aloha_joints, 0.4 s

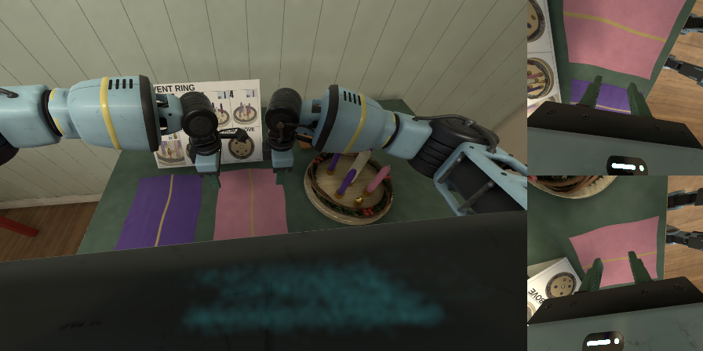R joints 82 25 -81 99 -105 94 -16, 432 -83 164, -1 0 -100, -100 2 1, 46. L joints 104 25 -108 99 92 -74 -18, 436 91 165, -1 0 -100, -100 3 1, 46. Torso joints 507. Base. Head -6 54. Camera 99 -8 622, 58 -6 -81, -10 -99 0
[1.813, 0.432, -1.882, 1.730, 1.598, -1.287, -0.314, 0.42, 1.439, 0.439, -1.408, 1.731, -1.827, 1.645, -0.286, 0.42, 0.507, 0.000, 0.000, 0.000, -0.101, 0.947]

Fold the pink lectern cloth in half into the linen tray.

[1.756, 0.498, -1.633, 1.843, 1.436, -1.479, -0.244, 0.42, 1.528, 0.459, -1.362, 1.841, -1.862, 1.696, -0.217, 0.42, 0.465, 0.000, 0.000, 0.000, -0.101, 0.947]
